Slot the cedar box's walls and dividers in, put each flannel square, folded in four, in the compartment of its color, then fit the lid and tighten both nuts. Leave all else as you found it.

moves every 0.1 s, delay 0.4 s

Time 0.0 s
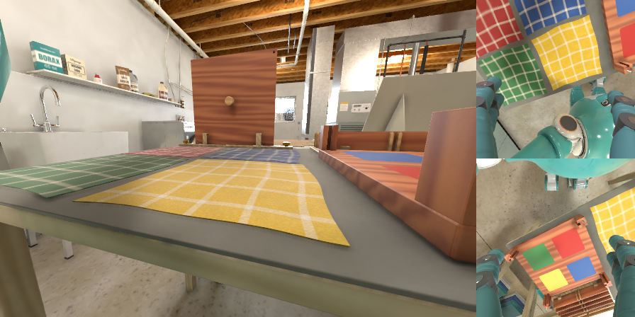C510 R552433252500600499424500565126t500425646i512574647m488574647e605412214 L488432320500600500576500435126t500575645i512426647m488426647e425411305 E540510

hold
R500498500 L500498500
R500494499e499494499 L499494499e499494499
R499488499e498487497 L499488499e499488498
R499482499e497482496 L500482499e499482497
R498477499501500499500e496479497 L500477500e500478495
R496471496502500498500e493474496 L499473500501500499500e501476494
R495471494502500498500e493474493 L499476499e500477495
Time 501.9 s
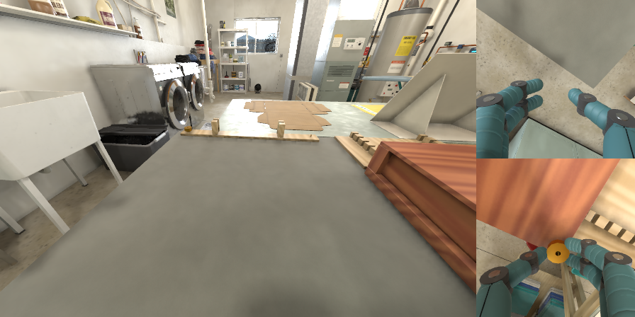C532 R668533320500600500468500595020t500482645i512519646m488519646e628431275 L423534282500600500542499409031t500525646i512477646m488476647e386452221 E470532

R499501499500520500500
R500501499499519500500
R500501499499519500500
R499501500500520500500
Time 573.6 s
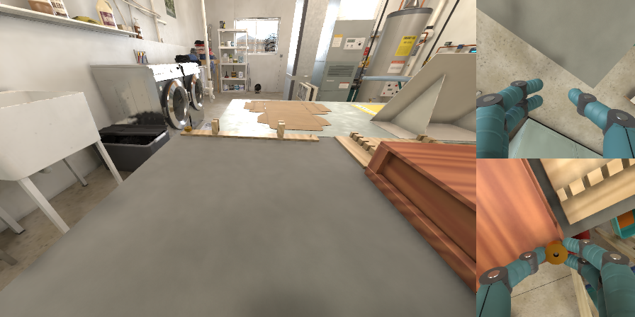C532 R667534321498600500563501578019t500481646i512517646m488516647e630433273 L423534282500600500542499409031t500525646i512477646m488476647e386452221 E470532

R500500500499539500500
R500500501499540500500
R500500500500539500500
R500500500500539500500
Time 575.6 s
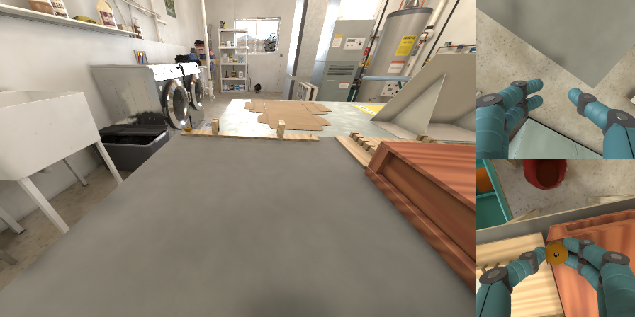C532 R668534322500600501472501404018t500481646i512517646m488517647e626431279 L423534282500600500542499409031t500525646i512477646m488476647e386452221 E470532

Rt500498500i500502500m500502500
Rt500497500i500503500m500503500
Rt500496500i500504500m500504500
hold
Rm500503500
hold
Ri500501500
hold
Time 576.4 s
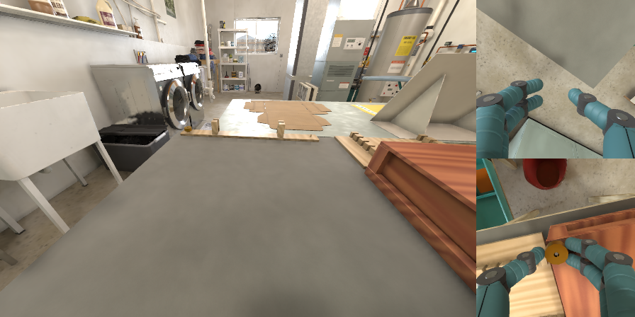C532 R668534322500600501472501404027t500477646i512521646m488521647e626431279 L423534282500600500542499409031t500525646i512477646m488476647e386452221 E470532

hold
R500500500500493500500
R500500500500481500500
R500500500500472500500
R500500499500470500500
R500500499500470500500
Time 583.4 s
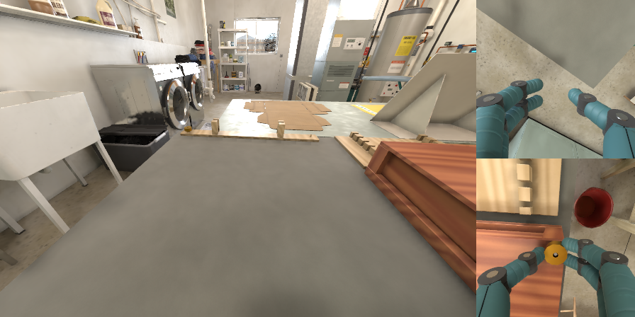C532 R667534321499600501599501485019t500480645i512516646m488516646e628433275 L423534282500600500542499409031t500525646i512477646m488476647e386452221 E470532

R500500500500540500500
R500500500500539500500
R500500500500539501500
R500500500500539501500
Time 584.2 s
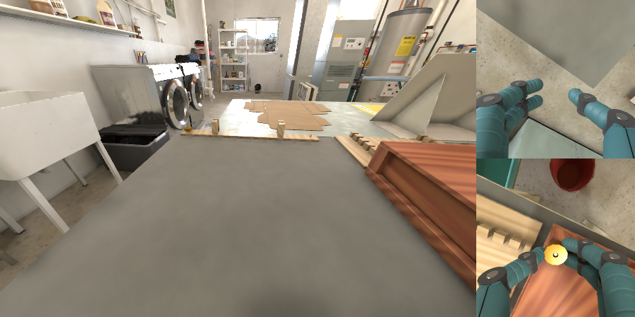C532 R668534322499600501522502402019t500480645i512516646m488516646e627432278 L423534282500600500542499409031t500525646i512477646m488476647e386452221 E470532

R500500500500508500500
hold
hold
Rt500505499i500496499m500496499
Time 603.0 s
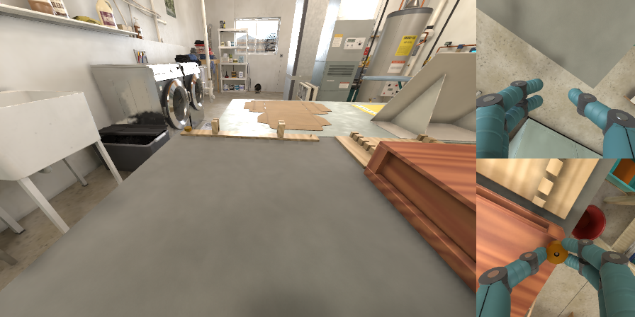C532 R666534322500600501593500538017t500482645i512515646m488517646e630433272 L423534282500600500542499409031t500525646i512477646m488476647e386452221 E470532

R501499498500506500500
R501499498500505500500
R501499498500505500500
R500500500500500500500
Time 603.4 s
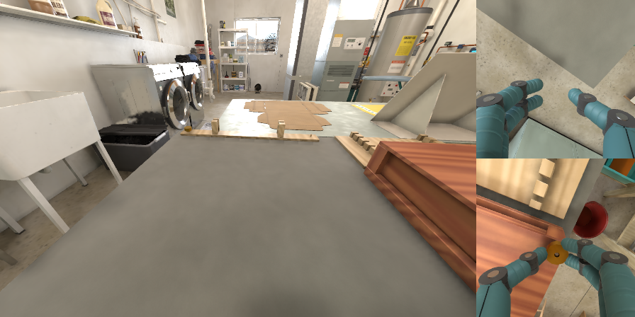C532 R666534322500600501596500529017t500482645i512514645m488518646e630433273 L423534282500600500542499409031t500525646i512477646m488476647e386452221 E470532

R500500500500498500500
hold
hold
hold
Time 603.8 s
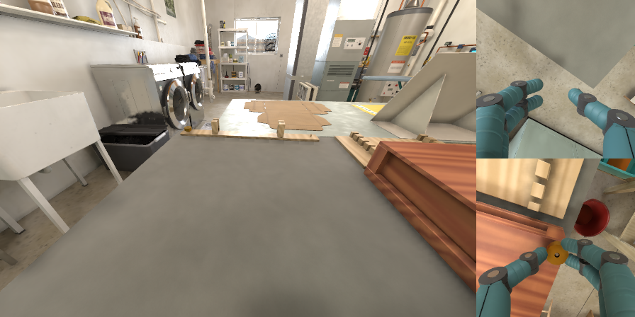C532 R666534322499600501597500526017t500482645i512514645m488518646e630433273 L423534282500600500542499409031t500525646i512477646m488476647e386452221 E470532

hold
Rt500522490i500487495m500480492
Rm500479492
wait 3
R500500499500503500500
R500500499500505500500
R500500499500505500500
R501500499500505500500
R501500499500506500500
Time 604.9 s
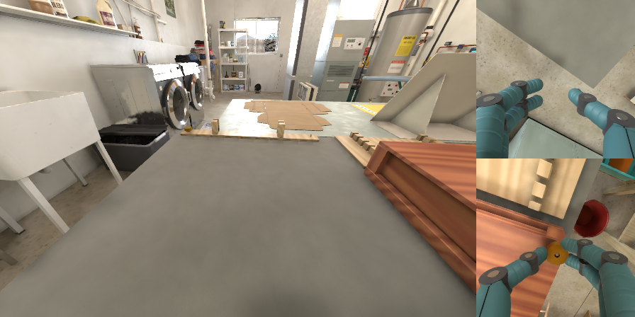C532 R666534322500600501597500526017t500482645i512514645m488518646e630433273 L423534282500600500542499409031t500525646i512477646m488476647e386452221 E470532

R501500499500506500500
R501500499500504500500
R501500499500503500500
R501500499500503500500
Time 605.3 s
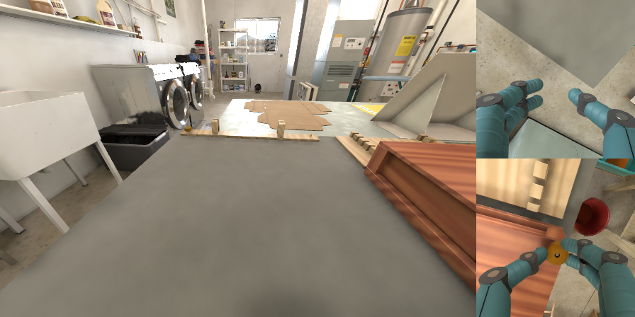C532 R666534322500600501598500520017t500482645i512514645m488518646e630433273 L423534282500600500542499409031t500525646i512477646m488476647e386452221 E470532

R501500499500503500500
R501500499500503500500
R500500499500503500500
R500500499500503500500
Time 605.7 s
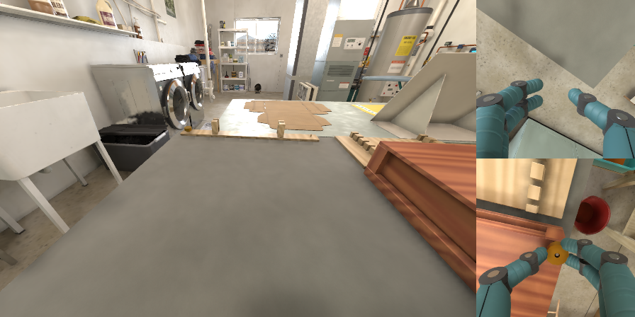C532 R666534322500600501599500516017t500482645i512514645m488518646e630433273 L423534282500600500542499409031t500525646i512477646m488476647e386452221 E470532

R501500499500503500500
R501500499500503500500
R501500499499503500500
R501500499499503500500
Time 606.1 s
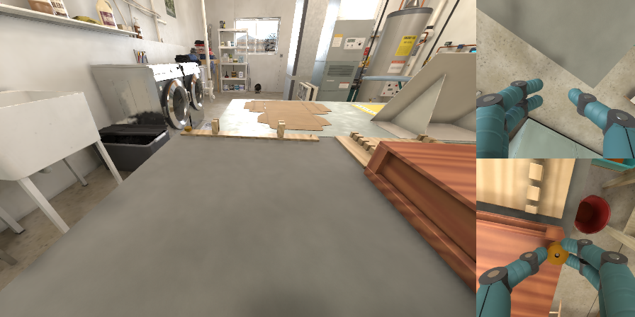C532 R666534322500600501599500514017t500482645i512514645m488518646e630433273 L423534282500600500542499409031t500525646i512477646m488476647e386452221 E470532

R501500499500503500500
R500500499500503500500
R500500499500504500500m500478491
hold
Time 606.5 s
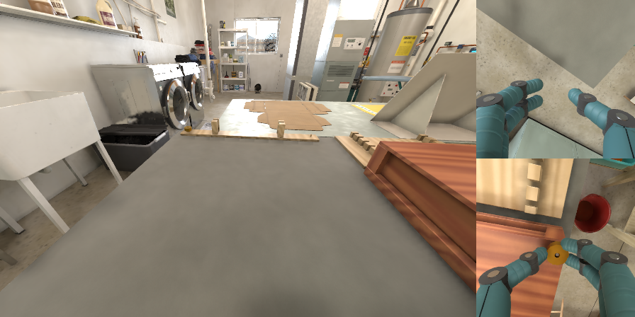C532 R666534322500600501599500512017t500482645i512514645m488518646e630433273 L423534282500600500542499409031t500525646i512477646m488476647e386452221 E470532

R501499499500503500500
R501499499500503500500
R500500499500503500500
R500499499500503500500
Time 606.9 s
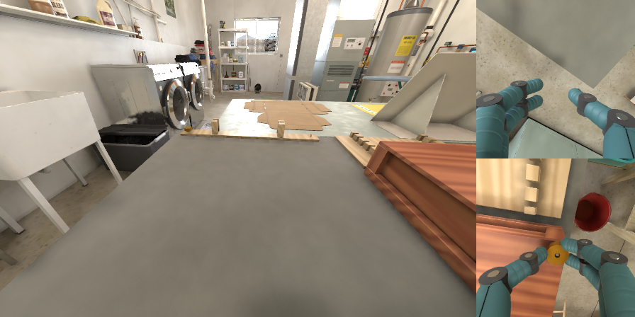C532 R666534322500600501600500509017t500482645i512514645m488518646e629433273 L423534282500600500542499409031t500525646i512477646m488476647e386452221 E470532

R500499499500503501500
R501500499500503501500
R500500499500504500500
hold
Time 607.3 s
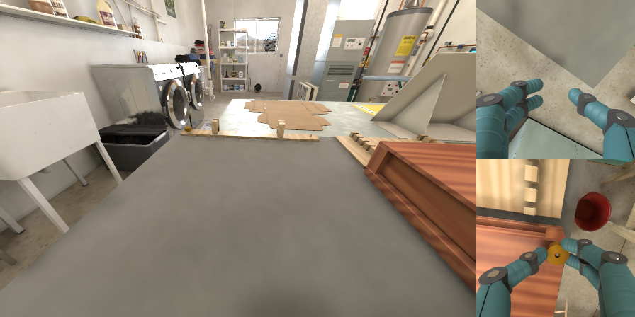C532 R666534322500600501600500507017t500482645i512514646m488518646e629433273 L423534282500600500542499409031t500525646i512477646m488476647e386452221 E470532

R500499499500503500500
hold
hold
R501500499500503500500
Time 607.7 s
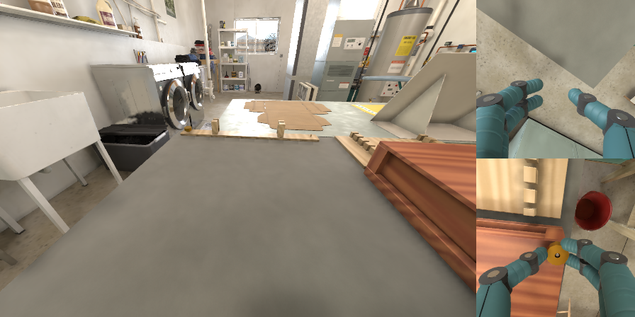C532 R666534323500600501600500505017t500482645i512514645m488518646e629433273 L423534282500600500542499409031t500525646i512477646m488476647e386452221 E470532

R501500499500505500500
R501500499500506500500i500489496m500477490
R501500499500506500500
R501499498500506500500
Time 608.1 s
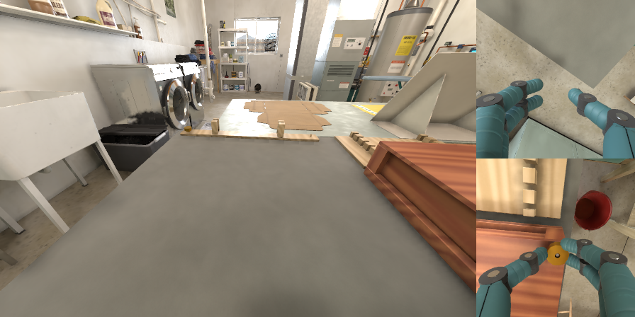C532 R666534323500600501600500503017t500482645i512514645m488518647e629433273 L423534282500600500542499409031t500525646i512477646m488476647e386452221 E470532

R501499498499506500500
R501499498499505500500
R501499498500505500500i500493497
R501499497500505500500
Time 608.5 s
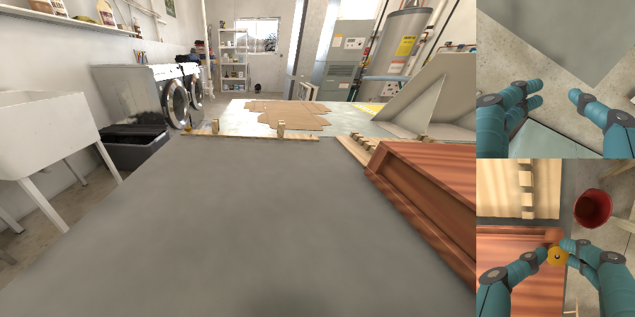C532 R666534323500600502600500495016t500482645i512512645m488519647e629433273 L423534282500600499542499409031t500525646i512477646m488476647e386452221 E470532

R501499497500505500500
R501500497500505500500
R500500497500505500500
R500499497499505500500
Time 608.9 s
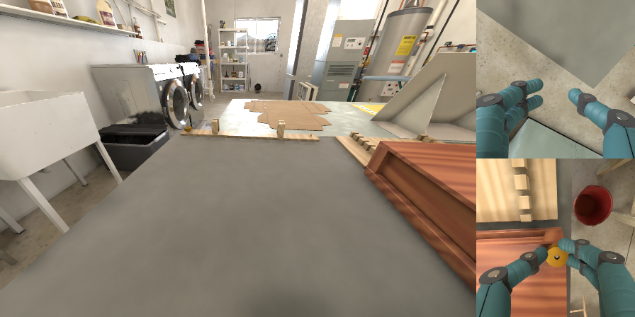C532 R667534323500600501599500488015t500482645i512511645m488519647e629433274 L423534282500600499542499409031t500525646i512477646m488476647e386452221 E470532

R500499497499505500500m500476489
R500500496500506500500
R500500496500506500500
R500500496499505501500
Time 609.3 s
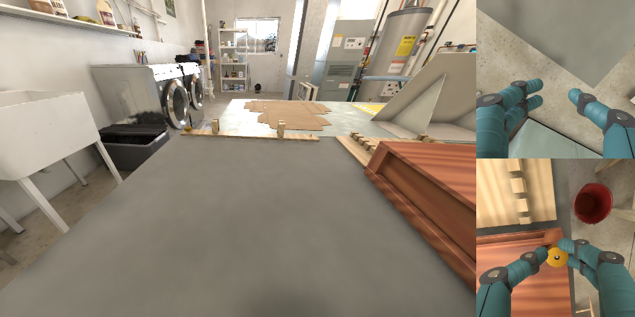C532 R667534323500600502598500481015t500483644i512510645m488519647e629433274 L423534282500600499542499409031t500525646i512477646m488476647e386452221 E470532

R500500496499505501500
R500500496499506500500i500496498m500474488
R500500496499505500500
hold
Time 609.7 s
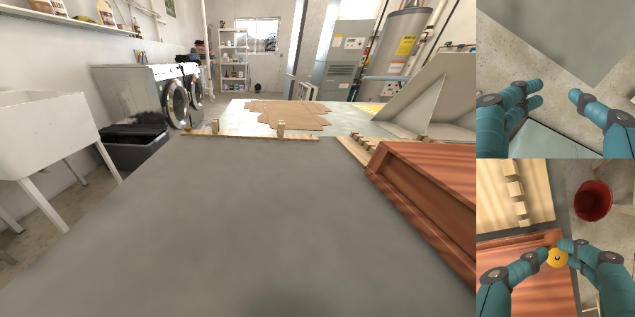C532 R667534323500600502597500475014t500483644i512510645m488519646e629433274 L423534282500600499542499409031t500525646i512477646m488476647e386452221 E470532

R500499496500502500500
hold
hold
R500499499500500500500
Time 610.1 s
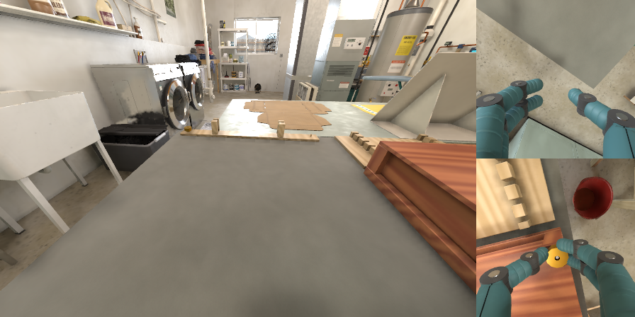C532 R667534323500600501595500470014t500483644i512509645m488519646e629433274 L423534282500600499542499409031t500525646i512477646m488476647e386452221 E470532

hold
Ri500498499
hold
R500500500500500500500
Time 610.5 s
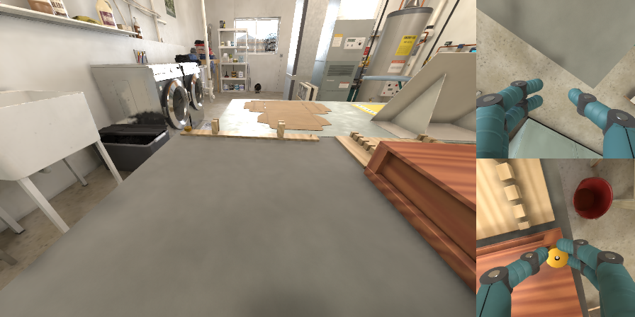C532 R667534323500600502595500470014t500483644i512509644m488519646e629433274 L423534282500600499542499409031t500525646i512477646m488476647e385452221 E470532

hold
hold
hold
Rt500520491m500476490
Rt500510497i500499500m500487496
